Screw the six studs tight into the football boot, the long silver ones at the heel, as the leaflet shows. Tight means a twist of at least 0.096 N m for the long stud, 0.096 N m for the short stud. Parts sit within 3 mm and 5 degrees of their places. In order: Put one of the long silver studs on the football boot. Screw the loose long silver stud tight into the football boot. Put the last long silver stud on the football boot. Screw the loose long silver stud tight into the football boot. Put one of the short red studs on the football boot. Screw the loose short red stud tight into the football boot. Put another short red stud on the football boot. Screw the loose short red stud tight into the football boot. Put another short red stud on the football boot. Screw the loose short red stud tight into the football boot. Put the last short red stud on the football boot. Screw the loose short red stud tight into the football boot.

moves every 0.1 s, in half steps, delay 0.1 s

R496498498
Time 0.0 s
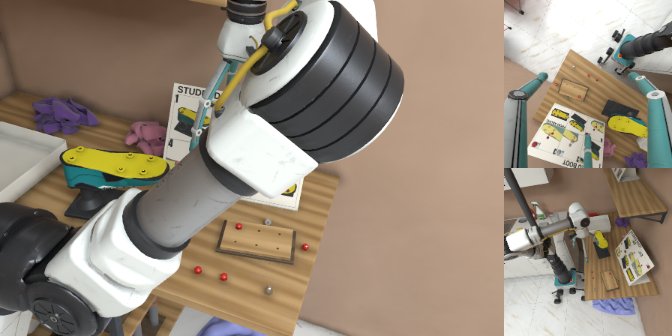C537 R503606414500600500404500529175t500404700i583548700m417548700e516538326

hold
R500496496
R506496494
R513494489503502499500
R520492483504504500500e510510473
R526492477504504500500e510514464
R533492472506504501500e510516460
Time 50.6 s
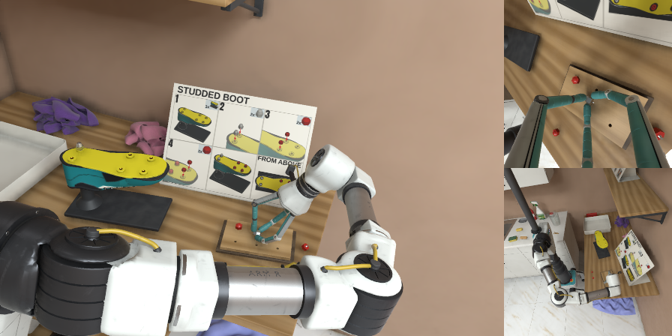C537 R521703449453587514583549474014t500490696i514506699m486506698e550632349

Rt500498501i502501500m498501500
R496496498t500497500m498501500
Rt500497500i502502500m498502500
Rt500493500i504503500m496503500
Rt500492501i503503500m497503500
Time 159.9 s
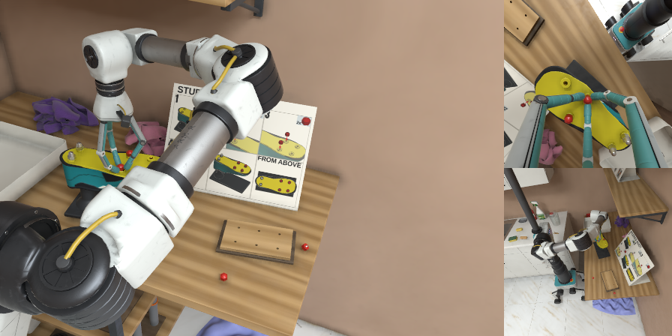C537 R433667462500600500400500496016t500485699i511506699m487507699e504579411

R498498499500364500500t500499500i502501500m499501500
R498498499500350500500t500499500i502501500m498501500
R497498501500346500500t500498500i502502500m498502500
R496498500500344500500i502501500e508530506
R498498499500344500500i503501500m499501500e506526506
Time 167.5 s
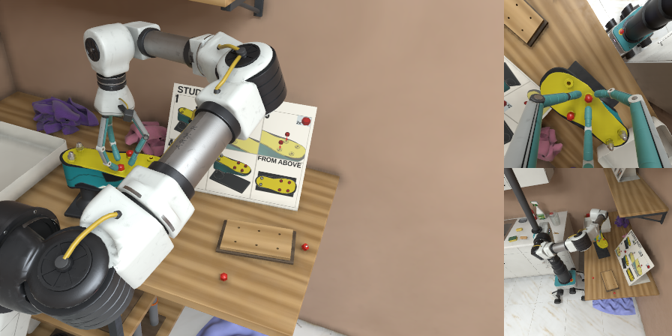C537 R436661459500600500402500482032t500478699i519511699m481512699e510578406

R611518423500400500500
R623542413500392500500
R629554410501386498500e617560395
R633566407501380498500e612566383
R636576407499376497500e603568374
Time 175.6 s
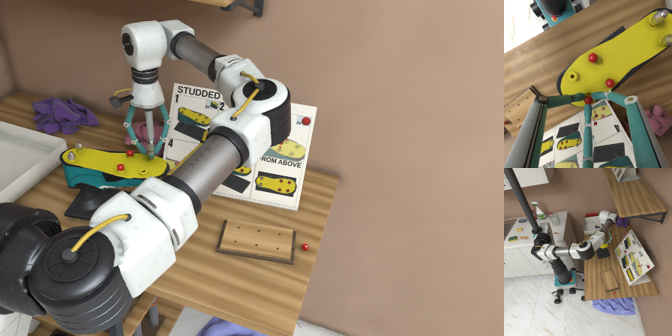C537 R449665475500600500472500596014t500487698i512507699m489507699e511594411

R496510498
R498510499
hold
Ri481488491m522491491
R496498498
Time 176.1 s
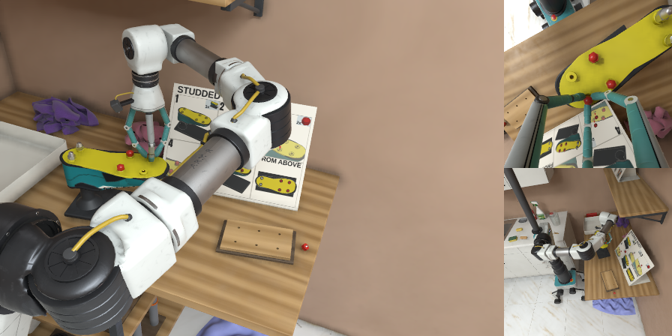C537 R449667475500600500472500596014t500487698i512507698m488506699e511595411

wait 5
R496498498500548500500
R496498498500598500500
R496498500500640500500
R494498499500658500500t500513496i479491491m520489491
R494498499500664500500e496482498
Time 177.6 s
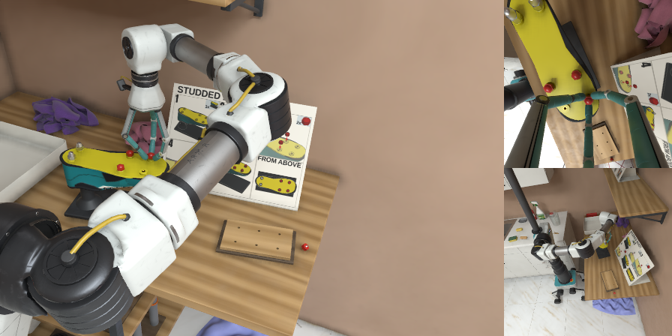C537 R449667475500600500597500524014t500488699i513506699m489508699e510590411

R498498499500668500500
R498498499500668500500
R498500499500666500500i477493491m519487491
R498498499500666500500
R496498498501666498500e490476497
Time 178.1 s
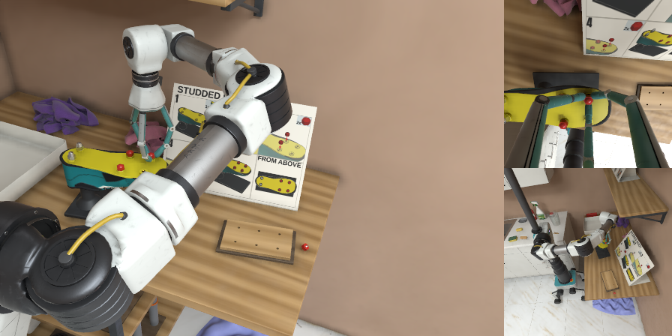C537 R449667475499600500572500430014t500488699i513506698m489508699e509587410

R496498498501666498500e488472496
R496498498498666499500e488472496
R496498498500666500500e489472494
R497498496500666500500e489474494
R496498498500666500500e489474494
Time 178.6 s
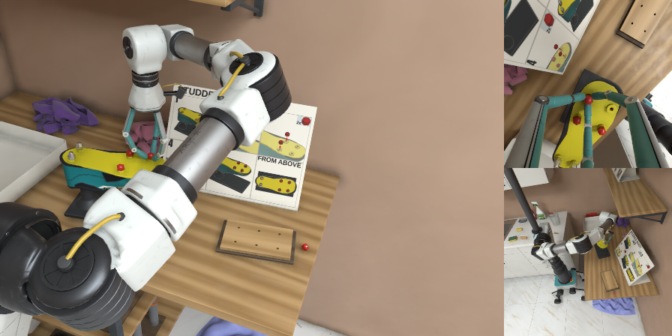C537 R449667475500600500458500409014t500487699i512507698m488506698e507580409

R496498498500666500500e487472495
R496498498500666500500e485470494
R496498498500668500500
R496498498500652500500t500510497i484494494m515492494
R496498500500568500500t500503499i495498498m505498498
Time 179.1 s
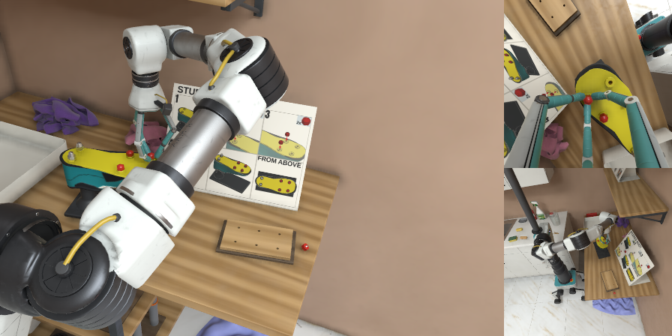C537 R449667475500600500400500498014t500487699i512507698m488506698e504574408

R496496500500470500500t500499500i501500500m500501500
R496496500500392500500t500499500i501501500m499501500
R497496501500354500500t500499500i501501500m499501500e520532506
R498494499500340500500t500499500i502501500m498501500e518532505
R498494499500336500500t500497499i503502500m497502500e517534507
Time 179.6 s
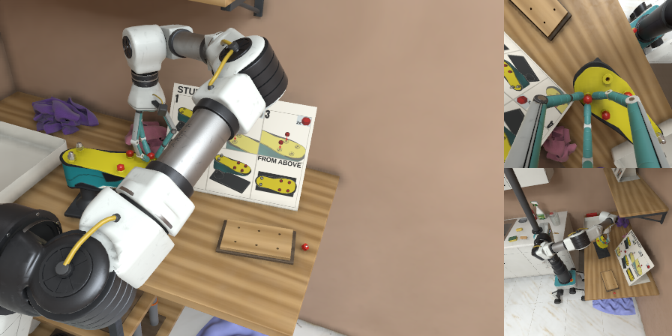C537 R449667475500600500403500478019t500484699i514508699m486507699e505576408

R499496497500334500500e515534506
R498496499500334500500t500498500e515534506
R496498498500334500500t500498501m499501501e513532505
R496498498500334500500i501500501m499501501e513532505
R498498499500334500500e512528504
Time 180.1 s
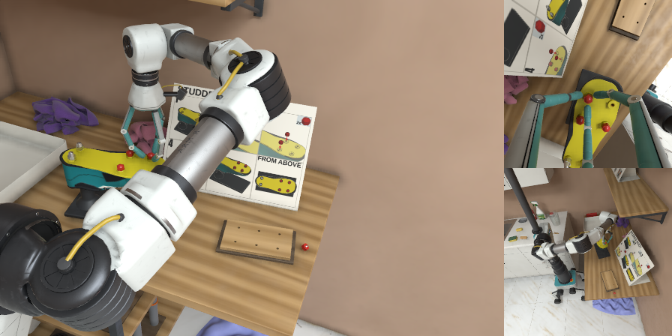C537 R449666475500600500477500403026t500480699i516510699m483509699e508582409

R498498499500334500500m499501500
R498498499502334501500i501500500
R497500496502334501500
R499498497502334501500
R497498496500334500500e507524504
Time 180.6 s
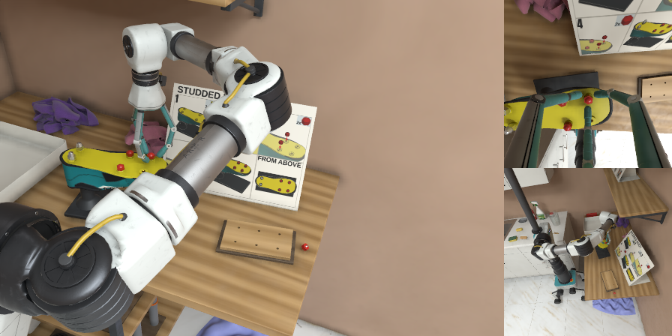C537 R449666476500600500578500437029t500480699i518510700m482510700e509587410

R496496498500334500500e504522505
R496498498501334498500e504520505
R498498499500332500500e503522506
R497498501500332500500e503522504
R498496499500334500500e502520505
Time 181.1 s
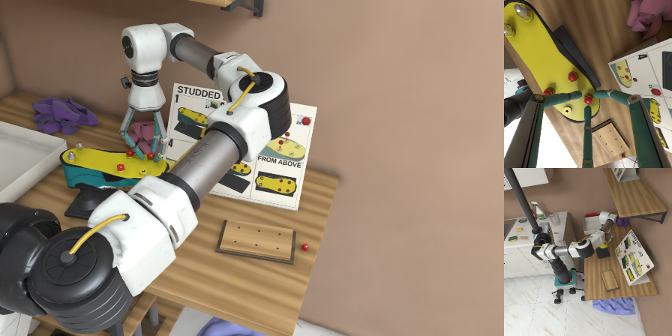C537 R449666475500600500585500553029t500480699i518510700m482510700e511592411

R496498498500334500500t500502500i497499500m503499500e503520504
R496498498500334500500t500505500i495498500m505498500e504518502
R498500499500342500500i495498500m505498500
R498498499500384500500t500505500i495497500m504497500
R496498498500432500500t500501500i499499500m501499500
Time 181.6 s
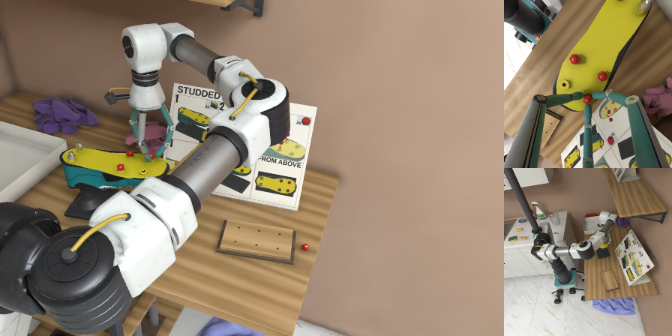C537 R449666475500600500501500600020t500484699i514508700m486508700e511595412

Rt500506498i492495497m509495497
Rt500512495i484490493m517491493
Rt500516494i481488491m521489491
R498496499m520490491
Rt500514495
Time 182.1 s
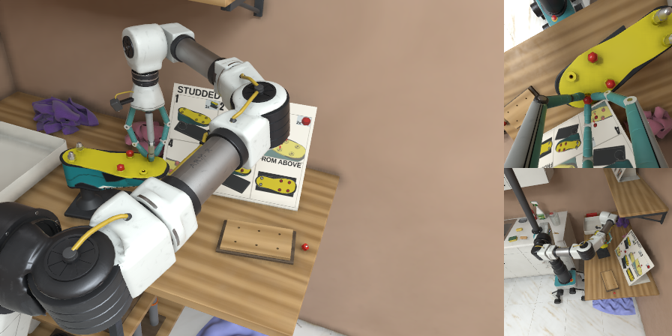C537 R449666475500600500472500596014t500486699i511507699m488506699e511596412

R498496499500508500500
R496496498500550500500
R496496498500598500500
R496496498500636500500
R496496498501656498500
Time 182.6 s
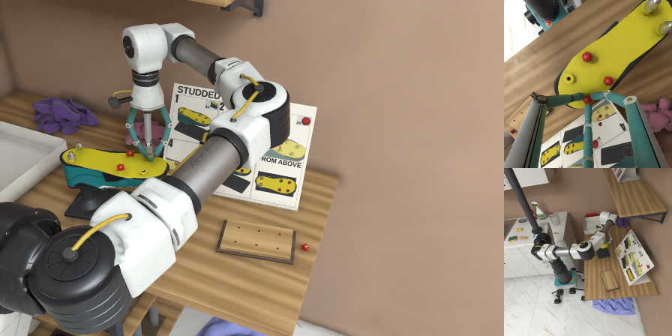C537 R449666475500600499501501600014t500486699i511506699m489507699e511595412

R496496498501662498500e497478496
R496496498500666500500e499476497
R496496498500666500500
R496496498500666500500
R496496498500666500500i481490492m518488492
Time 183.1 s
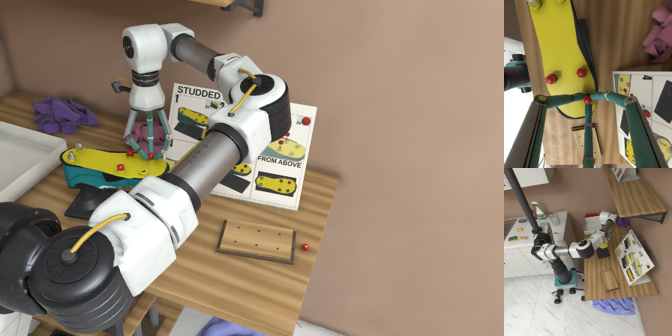C537 R449666475500600500589500545014t500486698i511506699m489508699e510591411

R496494498500666500500e498480495
R496494498500666500500e496478495
R496494498500668500500e493476496
R496496498501668498500e493478496
R496494498501666498500e493476496
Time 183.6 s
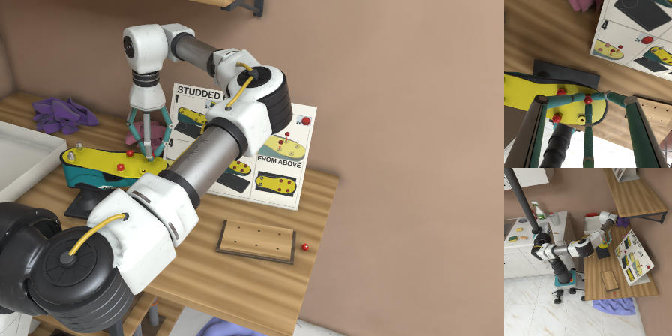C537 R449666475500600500579500439014t500487698i512507699m489508699e509587410

R496494498500666500500e493476496
R496496498500666500500i480490491m517487492e493478496
R496496498500666500500e491476495
R496496498500666500500e491476495
R496496498500666500500e489472494
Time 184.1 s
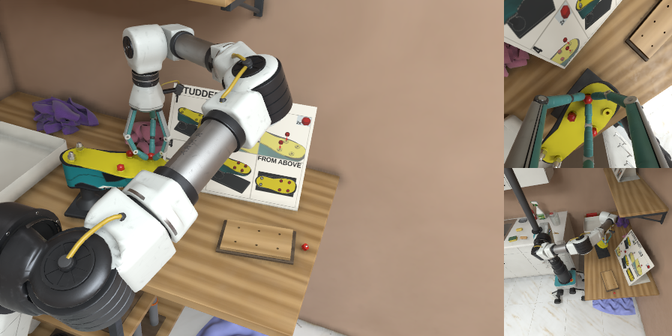C537 R449666475500600500480500402014t500487698i511507699m489507699e508581409

R498496499500668500500
R498496499500668500500
R498496499500666500500
R498496499500666500500
R498496499500650500500t500510496i485493494m513490494
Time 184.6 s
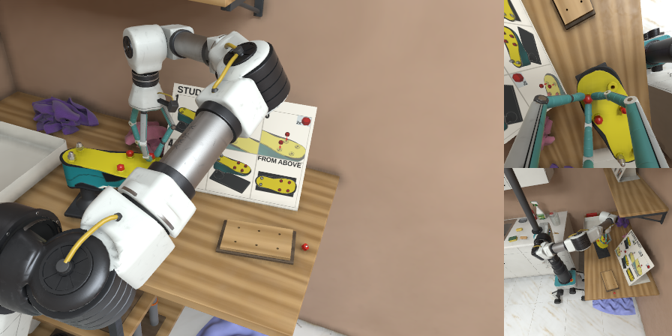C537 R449666475500600500403500476014t500486698i511507699m489507699e505576408

R498496499500568500500t500503499i495497498m505497498e492488498
R498496499500470500500t500499500i501500500m499500500e504506502
R498496499500392500500t500499500i501501500m499501500
R498498499500354500500t500499500i501501500m499501500
R497500496500340500500t500498500i501501500m498501500
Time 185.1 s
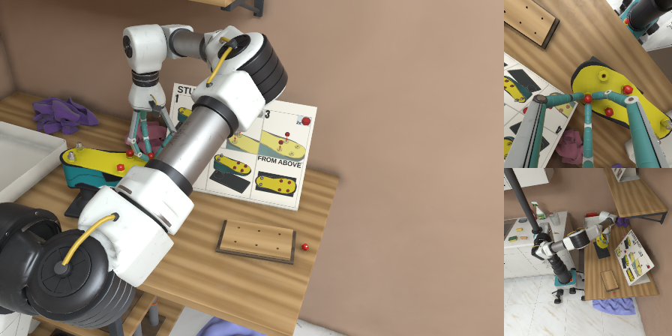C537 R449666475500600500401500488018t500484699i513508699m487508699e505576408

R496500498500336500500t500497500i502501500m497502500
R496498498501334498500i503501500m497502500
R496498498501334498500t500498500i503501500m497501500e511530506
R498498499500334500500e509526505
R498498499500334500500t500499501
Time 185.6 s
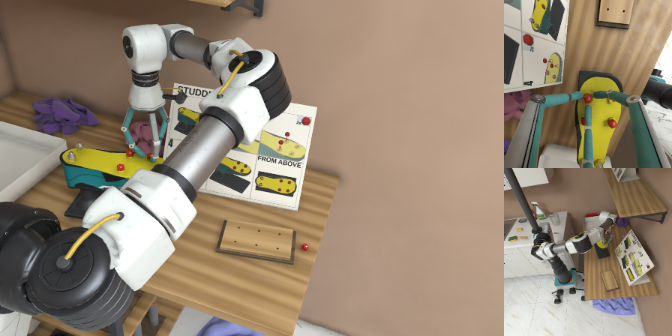C537 R449666475500600500466500406026t500481699i517510699m483510699e508582409

R498498499500334500500t500499501i501501500
R496498498502334501500
R496498498500334500500
R496498498500334500500e506526506
R498498499500334500500e504522505
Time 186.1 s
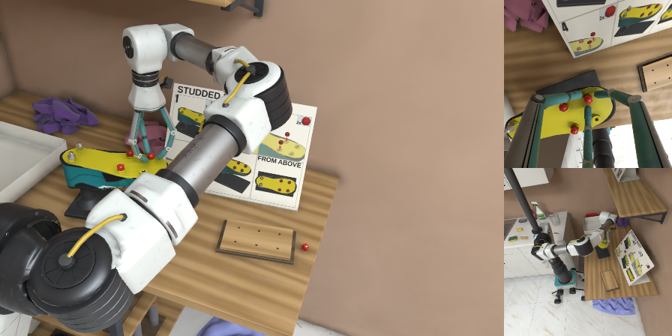C537 R449666475500600500570500429028t500479700i518511699m482510699e510588410

R498498499500334500500e508520502
R498498499502334501500e508522502
R498498499500334500500
R497498496500334500500
R496498498500334500500
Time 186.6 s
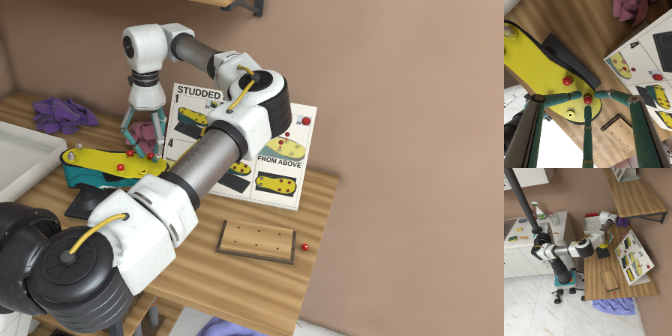C537 R449666475500600500595500532028t500479700i518511699m482510699e510591411

R498498499500334500500
R496498498500334500500t500503500i498499500m502499500e504516502
R496498498500334500500t500505500i496497500m504498500
R496498498500340500500t500505500
R496496498500382500500t500505500i496498500m503498500
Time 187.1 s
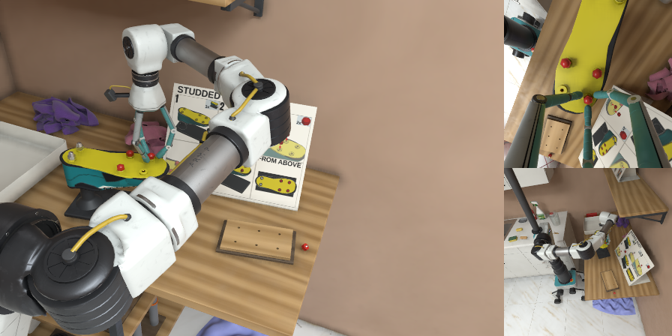C537 R449666475500600500523500597023t500483700i516509699m484509699e511594411

Rt500504500i496498500m503498500
Rt500501500i499500500m500500501
R498498499500490500500t500506497i493495497m508496497
Rt500513495i486491494m516492493
Rt500517493i481488491m521489490
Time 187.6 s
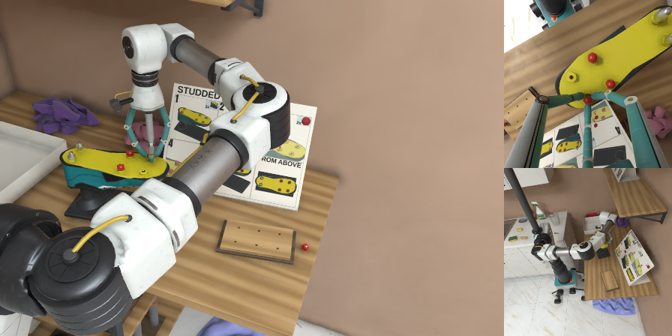C537 R449666475500600500472500596016t500487699i512507699m487507699e511596412

Rt500516494m520489491
R497496501500508500500t500510497i488493495m513493495
R497496501500550500500
R497496501501598498500
R498496499501638498500i487494495m513492495e499486497
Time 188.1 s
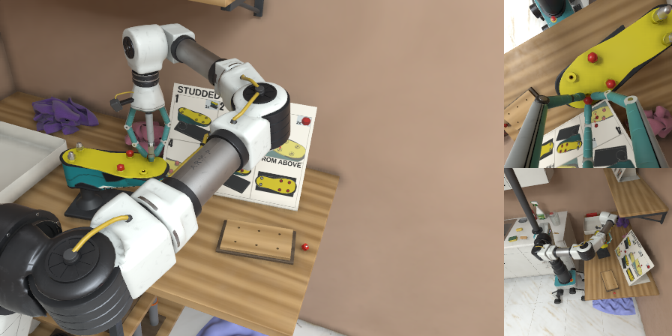C537 R449666475500600499484501599015t500487699i512506699m488508699e511596412

R496496498501656498500t500512496i485494495m513491495e496482498
R498496499500664500500t500514495i483493494m515489494e498478495
R498496499500666500500t500515495i481492493m517488493
R498496499500666500500t500516494i480491492m518488492
R498496499500666500500i480492492
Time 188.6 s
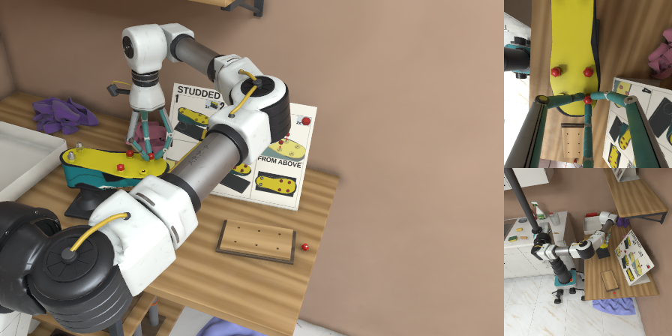C537 R449666475500600500570500572014t500487699i512506699m488507699e511592411

R498496499500666500500
R499494497501666498500e498480495
R499496497501666498500e496478495
R499496497501666498500e493476496
R499496497500666500500t500515495m518487492e493476496
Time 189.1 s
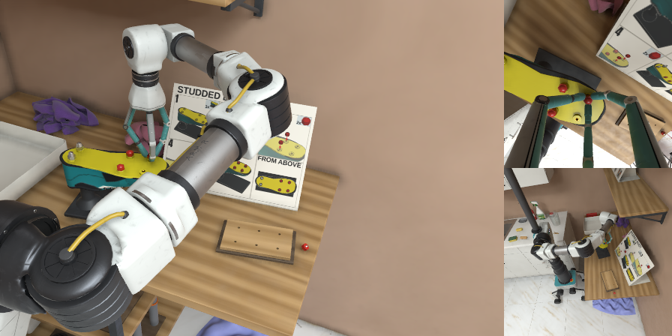C537 R449666476500600500591500458014t500487699i512506699m488507699e510588410

R497496496500668500500
R497496496500668500500
R496496498500666500500
R496496498500666500500e490476497
R496496498500666500500e488474496
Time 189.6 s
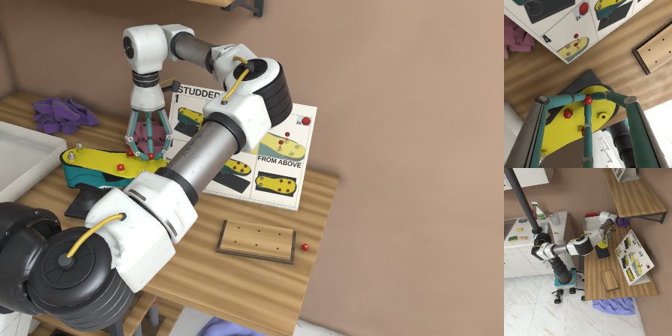C537 R449666475500600500502500400014t500487699i511506699m488507699e509583409

R496496498500666500500e487470495
R496496498500666500500
R496496500500666500500
R496496500500666500500
R496496500500666500500
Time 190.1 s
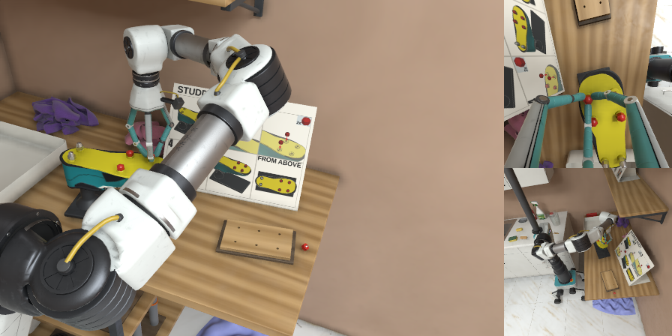C537 R449667475500600500411500455014t500487699i512506699m488507699e506577408

R496496500500650500500t500511496i485494494m514490494
R496496500500568500500t500504499i495498498m505497498e492486498
R496496500500472500500t500499500i500501500m499500500
R496496498500392500500t500499500i501501500m499501500
R498496499500354500500t500499500i501501500m498501500
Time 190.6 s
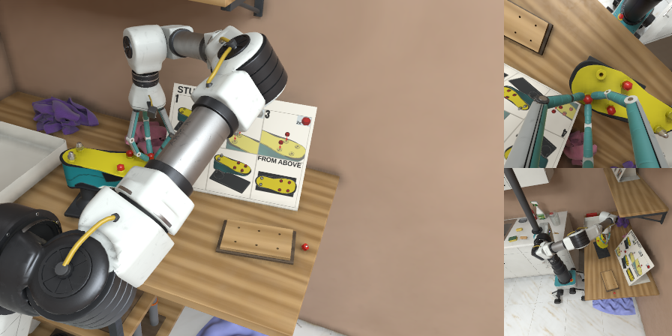C537 R449666475500600500401500514017t500486699i513507699m487507699e504574408

R499498497500340500500t500499500i502501500m498502500
R498498499500336500500t500496499i504502500m497502500e515534506
R498500499500334500500t500496500m497502500e512532507
R498500499500334500500t500497500
R498498499500334500500i501501500
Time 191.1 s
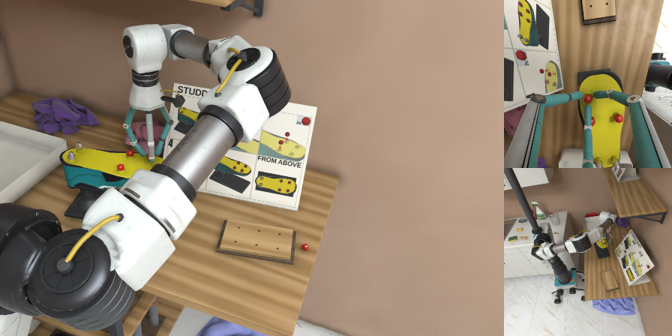C537 R449666475500600500446499416027t500480699i517509699m483510699e507581409

R498498499502334501500
R496498498502334501500
R496498498502334501500e509526505
R496498498501334498500e507522504
R496498498501334498500e504520505
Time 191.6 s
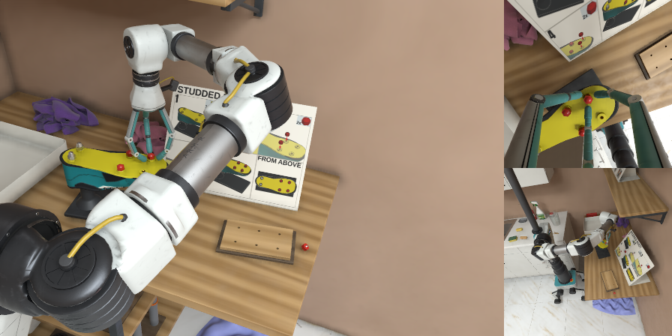C537 R449666475499600500543500410028t500480699i518510699m482510699e509586410

R496500498500334500500e507524504
R498500499500334500500
R498498499500334500500
R499498497500334500500
R496496498500334500500
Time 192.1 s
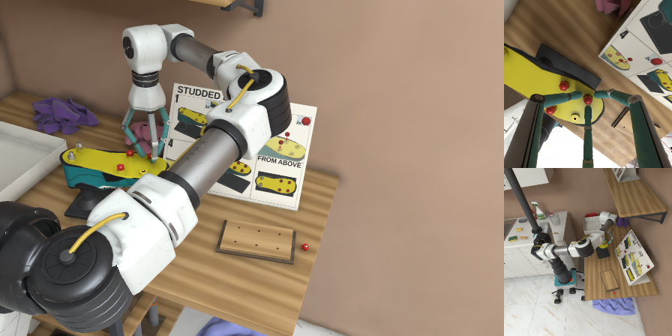C537 R449667475500600500600500499028t500480699i518510699m482510699e510590411

R498498499500334500500
R498496499500334500500e503518504
R499498497500332500500t500502500i498499500m501499500e504512500
R497498496500332500500t500504500i496498500m503498500
R497498496500342500500
